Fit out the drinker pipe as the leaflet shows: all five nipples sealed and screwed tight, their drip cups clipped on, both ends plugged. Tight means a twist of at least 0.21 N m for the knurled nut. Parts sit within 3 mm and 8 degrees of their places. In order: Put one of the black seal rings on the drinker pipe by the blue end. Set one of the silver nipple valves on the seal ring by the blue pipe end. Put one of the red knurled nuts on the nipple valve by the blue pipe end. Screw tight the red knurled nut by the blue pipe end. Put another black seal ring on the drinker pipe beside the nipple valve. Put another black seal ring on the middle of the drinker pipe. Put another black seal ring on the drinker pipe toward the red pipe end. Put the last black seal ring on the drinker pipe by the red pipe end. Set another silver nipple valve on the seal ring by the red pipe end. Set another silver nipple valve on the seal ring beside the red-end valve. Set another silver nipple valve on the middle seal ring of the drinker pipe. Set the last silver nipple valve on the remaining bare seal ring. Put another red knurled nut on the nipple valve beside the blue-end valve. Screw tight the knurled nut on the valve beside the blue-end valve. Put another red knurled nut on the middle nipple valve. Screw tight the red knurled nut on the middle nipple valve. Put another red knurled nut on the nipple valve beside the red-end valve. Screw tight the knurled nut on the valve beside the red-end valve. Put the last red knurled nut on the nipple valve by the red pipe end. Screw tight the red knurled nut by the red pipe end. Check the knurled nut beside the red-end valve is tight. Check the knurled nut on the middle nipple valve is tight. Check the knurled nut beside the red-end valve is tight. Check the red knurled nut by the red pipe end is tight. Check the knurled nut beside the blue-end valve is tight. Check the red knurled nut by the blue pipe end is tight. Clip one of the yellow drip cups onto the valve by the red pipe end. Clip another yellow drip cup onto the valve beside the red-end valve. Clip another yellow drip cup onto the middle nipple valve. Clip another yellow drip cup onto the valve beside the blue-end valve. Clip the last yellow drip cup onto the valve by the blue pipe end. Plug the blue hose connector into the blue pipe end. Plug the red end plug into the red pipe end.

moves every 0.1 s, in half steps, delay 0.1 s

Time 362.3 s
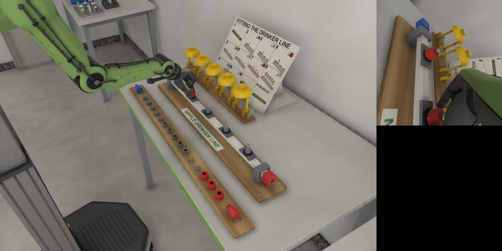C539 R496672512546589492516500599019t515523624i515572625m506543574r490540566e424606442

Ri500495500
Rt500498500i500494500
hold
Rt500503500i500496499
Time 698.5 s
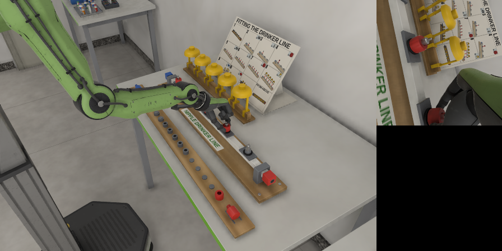C539 R527673455542586472556500583011t514528624i515565625m507543568r490540560e437607409

R504498499511526515500
R502498499513526515500m500500497r500501498
R502498499512526513500
R504498499512526513500
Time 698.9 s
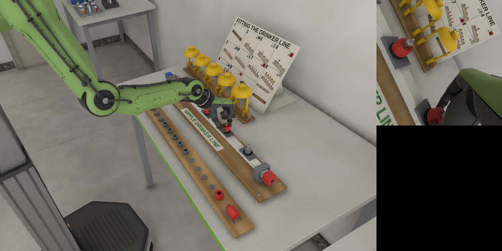C539 R527673454527593474570500571011t515528624i515565625m507543564r490542557e440606410

R504498499514528512500t502514496m500501499r500501499
R502498499514528512500
R502498499516528510500
R502498499516526510500
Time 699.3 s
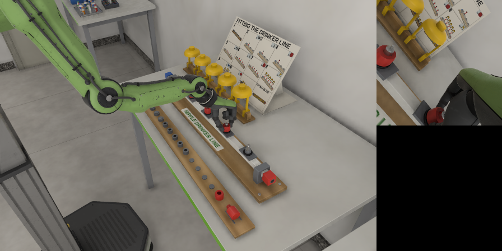C539 R527673454514597479583501556011t515528624i515565625m507544563r490543556e442605412

R502498499515526508500
R502498499515528508500
R501498497517528507500
R501500497516528505500
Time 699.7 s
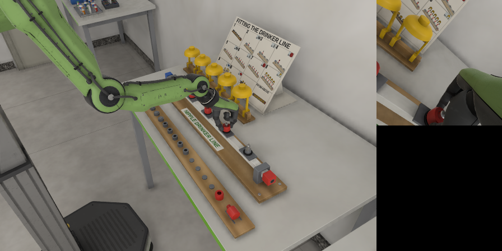C539 R527673454505599488592501539011t515528624i515565625m507544563r490543556e444605412

R501500497516526505500
R499500498516526505500
R499500498518526505500
R499500498518526503500
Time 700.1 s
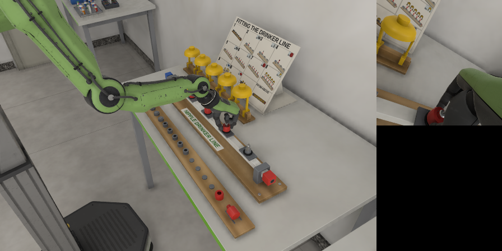C539 R527673454500600500598500521011t515528624i515565625m507544563r490543556e444604411

R499500498520526502500
R501500496520526502500
R499500496521526502500
R499500496521524500500
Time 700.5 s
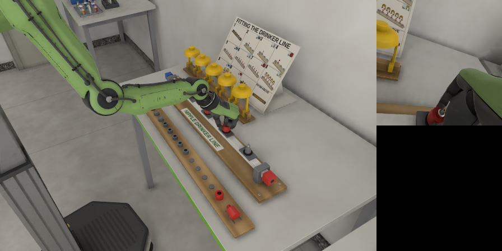C539 R527673454499599513600500503011t515528624i515564625m507544563r490543556e443605409

R499500496523522499500
R499500496522522497500
R499500496524520497500
R499500496526520496500
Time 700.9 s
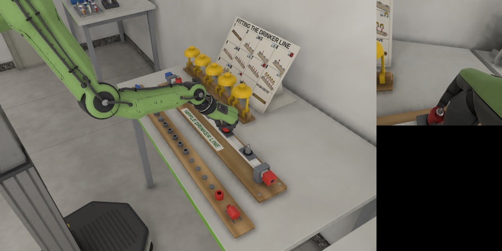C539 R527673454504596529599500486011t515528624i515564625m507544563r490543556e441605406

R499500496525516494500
R499500496522514495500
R499500498516508497500
R500500500508504498500
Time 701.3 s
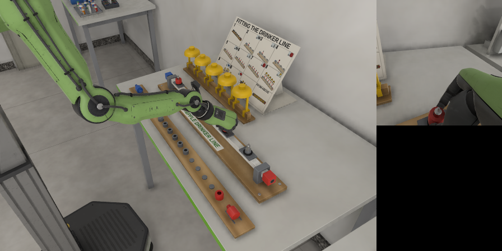C539 R527673454511590543597500476011t515528624i515564625m507544563r490543556e439606403

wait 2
Rt503512497i502489497
Rt501504499i501496499
Rt500499500i500501500
Rt500498500i500502500
Rt500497500i500503500
Rt500497500i500503500
hold
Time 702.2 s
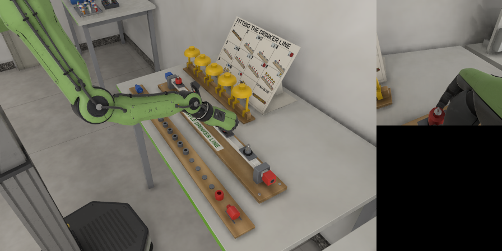C539 R527673454512589545597500475016t514525624i515566625m507544563r490543556e438606402

Ri500503500m500499505r500499504
R498500501498500501500t501500500m500498507r500498506
R501500502489494504500m500499507r500498507
R501498504478488505500m499501506r500499505
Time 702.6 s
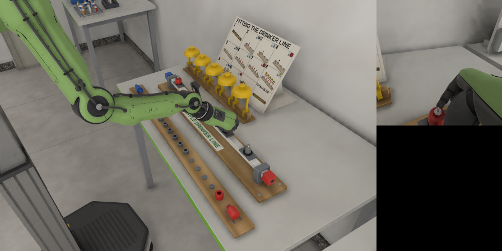C539 R527673454511589544597500475019t515523624i515570625m507543569r490541561e438606402

R502498506473482506500r500500504
R502498506472480504500m500500502
R502498506472478504500m500500502
R501498504473476502500
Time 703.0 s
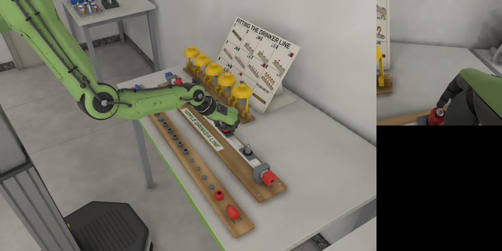C539 R527673454503596528599500488019t515523624i515571625m506543573r490540565e441605406

R499498504475474501500
R499498504475472499500
R500498506477470499500
R498500507479470498500
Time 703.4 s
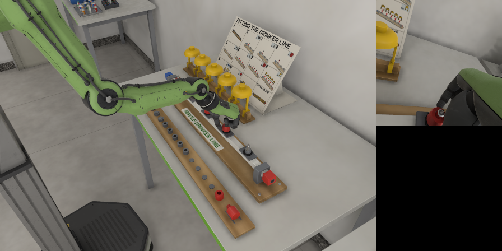C539 R528672454499600510600500507019t515523624i515571625m506543574r490540566e443605409

R497502505479470498500
R499500504480470496500
R499500503482470495500
R499500503481470493500
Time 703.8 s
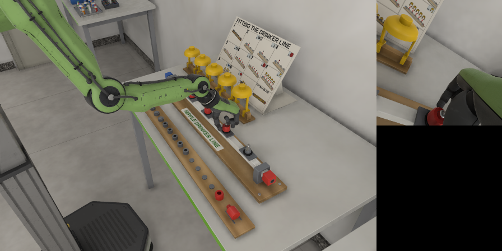C539 R527672454501600495596500528019t515523624i515571625m506543574r490540566e444604411

R499500503481470493500
R497500505482470491500
R497500503482470491500
R495502504482470491500
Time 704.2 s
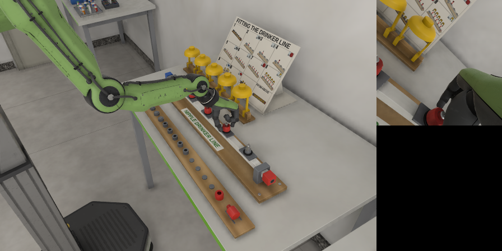C539 R527672454509598483588500548019t515523624i515571625m506543574r490540566e444605412

R494502502484468488500
R494502502484468488500
R496502501485470486500
R496502501485470486500
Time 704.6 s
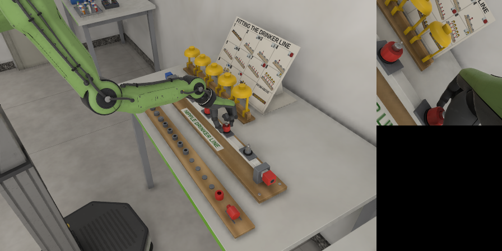C539 R527672454521594475575501566019t515523624i515571625m506543574r490540566e441606411

R494502502485470486500
R496500501486472483500
R494502502488472481500
R494504500488472481500
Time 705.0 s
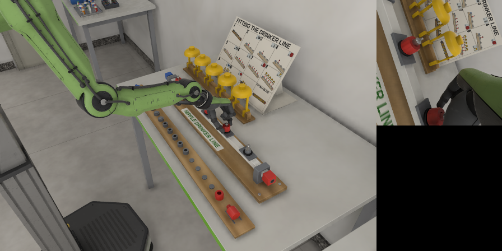C539 R527673454538588472560500580019t515523624i515571625m506543574r490540566e439607410

R496502499488476483500
R497502497491480484500
R497500499495488489500
hold
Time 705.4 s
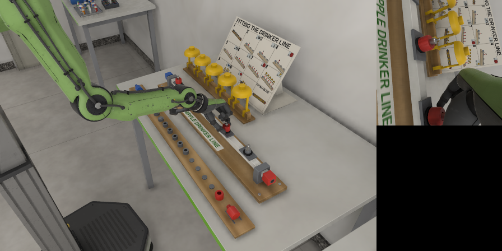C539 R527673454553581473546500589019t515523624i515571625m506543574r490540566e435608408

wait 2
Rt500504500i500496500
hold
Rt500504500i500495500
Rt500504500i499500500
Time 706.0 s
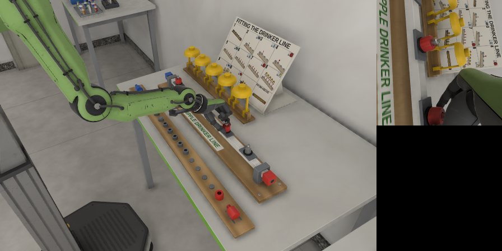C539 R527673454553580473545500589014t515527624i515568626m506543574r490540566e435608407

hold
Rt500503499i500494499
Rt501510497i502487497m500500497r500500498
Rt502516495i503481494r500500497
R500500500501504504500t502517495i503481494m500500497r500500497
R501498502505510509500t501517495m500500497r500500497
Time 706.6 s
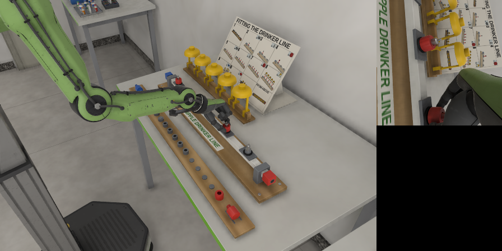C539 R527673454553580473545500589011t515529624i515566625m506543572r490541563e435608407

R503498501508516512500t501514496i502485496m500500497r500500497
R503498501509522516500t501512497i502487497m500500497
R504498501512524517500t502515496i502485496m500500497r500501497
R504498501512526517500t502509498i501491498m500500497
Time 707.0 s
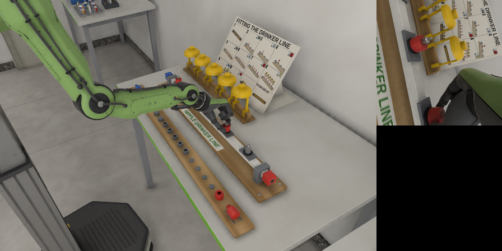C539 R527673454541586472556500583011t514528624i516566625m506544568r490541560e437607409

R504498499511526515500m500500497r500501497
R504498499513526515500t503510498m500500497
R504498499512526513500t502511497m500501498r500501498
R504498501514526512500i501490497
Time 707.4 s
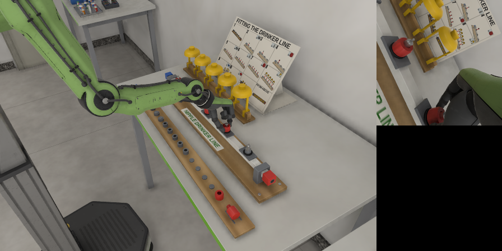C539 R527673454527593473570500571012t515528624i516566625m506544564r490542557e440606410

R504498501514528512500m500501499r500501499
R504498499514528512500t503512497
R502498499514526510500
R502498499515526508500t504513497
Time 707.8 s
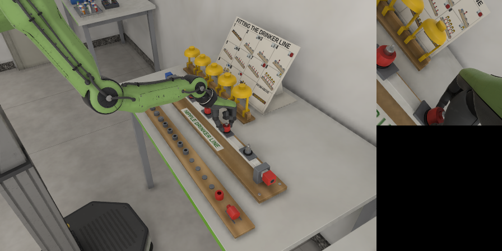C539 R527673454514597479583501556012t514528624i515565625m506545563r490543555e442605412

R501498497515528508500i501489497
R501498497515528508500
R503498497515528508500t504513496
R501498497516528505500i502488497
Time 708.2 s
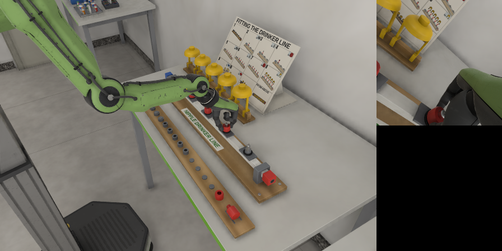C539 R527673454505599488592501539011t515529624i515565625m506545563r490543555e444605412

R501498497516528505500t503514496
R501500497518526503500i502487497
R503500497518526503500i502486496
R501500497518526503500t503515496
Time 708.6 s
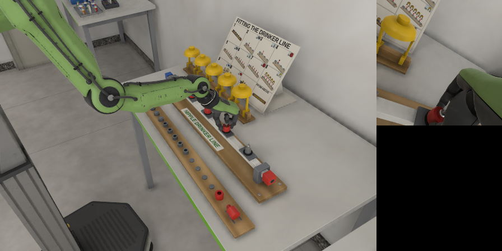C539 R527673454500600500598500521011t515529624i515565625m506545563r490543555e444605411

R501500497518526503500t503516495i502486495
R501500497520526502500
R499500498521526500500t503517495i502485496
R499500498523524499500
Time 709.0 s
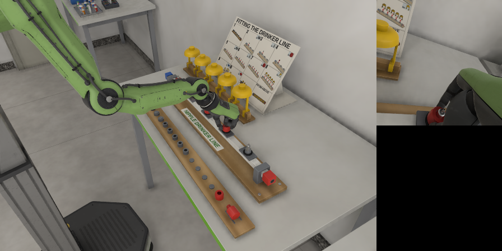C539 R527673454499599513600501503011t515529624i515565625m506545563r490543555e443605409

R499500496523524499500
R499500496522522497500
R499500496524520497500
R499500496526520496500
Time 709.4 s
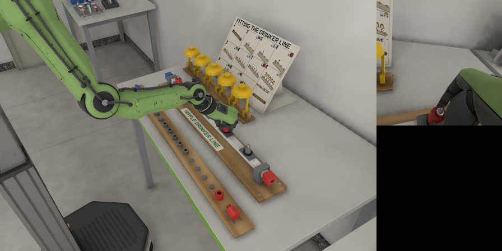C539 R527673454504596529599500486011t514529624i515565625m506545563r490543555e441605406

R499502496524516495500
R499502496522512495500
R499502498516508497500t505517495i503484495
hold
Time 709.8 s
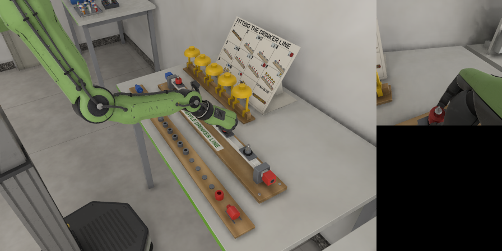C539 R527673454511589543597500476011t514529624i515565625m506545563r490543555e439606403

hold
R501500502500500500500
hold
Rt502509498i501492498
Rt500499500i500499500
Rt500498500i500501500
Rt500498500i500503500
R500500500t500497500i500504500
hold
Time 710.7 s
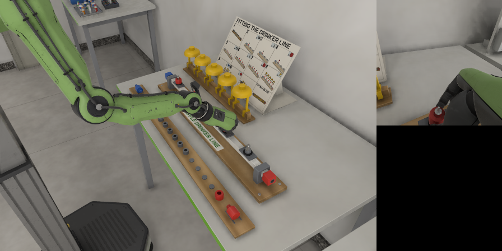C539 R527673454511589545597500475015t515526624i516567625m506545563r490543555e438606402

Rm500499502r500499502
Rm500499506r500499505
R500500500494496502500t501499500i500501500m500498507r500497506
R501500502484492503500t500499500m500499507r500498506
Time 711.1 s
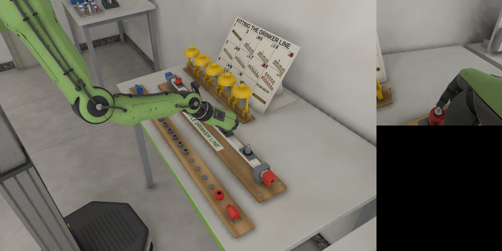C539 R527673454511589545597500475018t515524624i516570626m506544565r490542558e438606402

R502498506476486505500m500500505r500499505
R502498506472482504500m500500502r500500504
R502496506470478505500m500501502
R501498504472476504500
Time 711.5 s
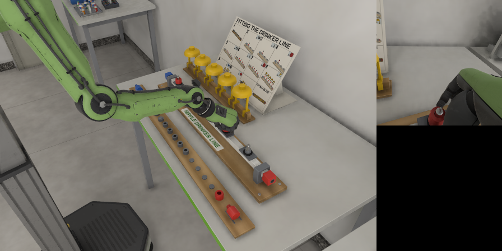C539 R527673454505594533599500484019t515523624i516571626m506543572r490540565e440606405

R502498506473474502500i499500500
R502500506475472501500m500500501
R500500506477472499500
R499500504479472498500
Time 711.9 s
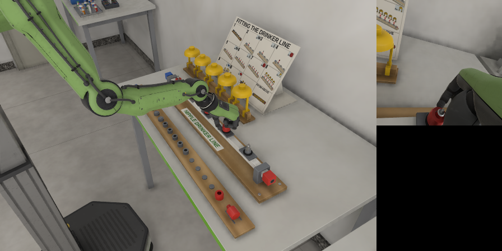C539 R528673454499599514600500502019t515523624i515571626m506543574r490540566e443605409

R497500505478470496500
R497498505478470496500
R497500503480470496500
R499500503481470493500
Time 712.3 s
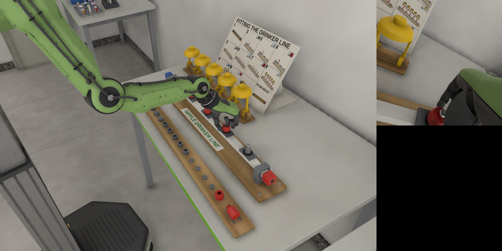C539 R527673454500600498597500523019t515523624i515571626m506543574r490540566e444605411

R497500505481470493500
R497500503481470493500
R497500503482470491500
R497502503482468491500
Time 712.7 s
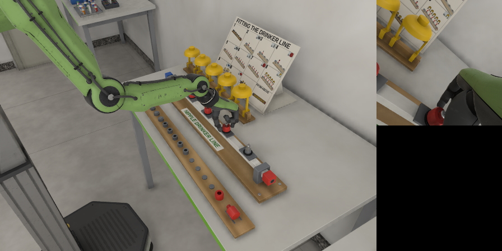C539 R527673454506599486590501543019t515523624i515571626m506543574r490540566e444605412

R497502503484468488500
R497500503484470488500
R494500502486470488500
R496502501485470486500
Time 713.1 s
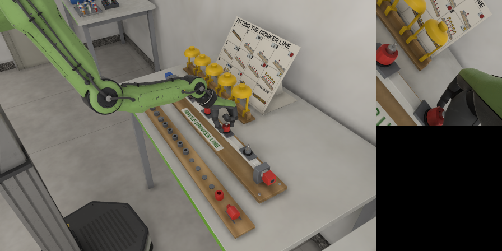C539 R527673454518596476578501562019t515523624i515571626m506543574r490540566e442605411

R496504499485470486500
R496502501485470484500
R494500502486472483500
R494502502488472481500
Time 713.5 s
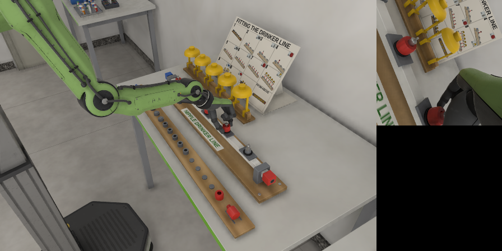C539 R527673454533590472563501577019t515523624i515571626m506543574r490540566e439606410

R496502499488474481500
R496504499490476482500
R496502499492484488500
R498502501496492493500
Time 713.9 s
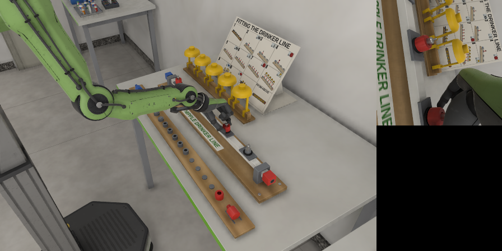C539 R527673454550582472548500588019t515523624i515571626m506543574r490540566e436608408

R500500500499498498500
R500500500
hold
Rt500504500i500494500
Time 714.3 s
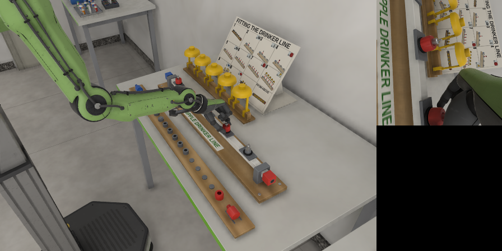C539 R527673454553580473545501589019t515523624i515571626m506543574r490540566e435608407

R500500500
Rt500504500i500494499
Rt500503500i500498499
Rt500499500
Rt500506499i501492499m500500499r500500499
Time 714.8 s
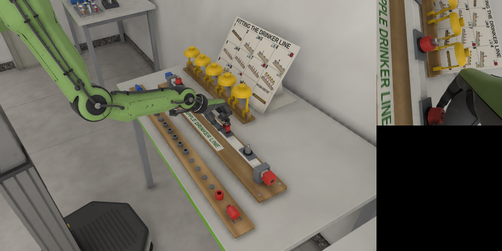C539 R527673454553580473545500589013t515527624i515566625m506543574r490540566e435608407

Rt501513496i502485496m500500497r500500497
Rt502518495i503480494
R500500500501504504500m500500497r500500497
R500498500505510509500i503481494m500500497r500500497
R502498499509516514500m500500497
R503498501509522516500m500500497r500500497
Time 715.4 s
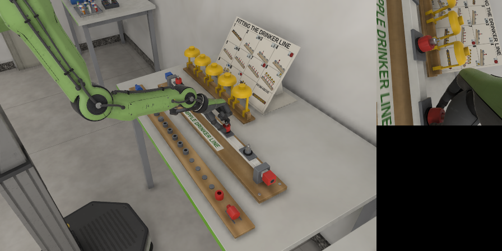C539 R527673454550582472548500588011t515528624i515565625m507543570r490540562e436608408

R504498499512524517500
R504498499512526517500m500500497r500501497
R504498499512526517500
R502498499513526515500m500500497
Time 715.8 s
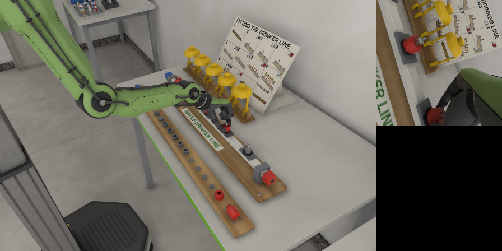C539 R527673454536589472561500579011t515528624i515564625m507544567r490541558e439607410

R502498499512526513500m500501498r500501499
R502498499512526513500
R502498499514528512500
R502498499514528510500m500501499r500501499
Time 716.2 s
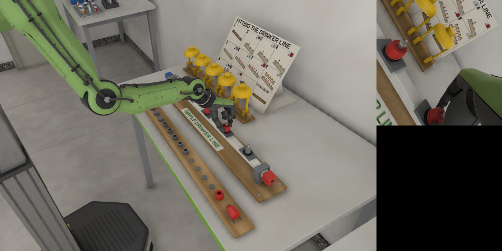C539 R527673454521594475575501566011t514528624i515564625m507544564r490542557e441606411

R501498497514528510500
R501498497516528510500
R501498497515528508500
R501498497515526508500
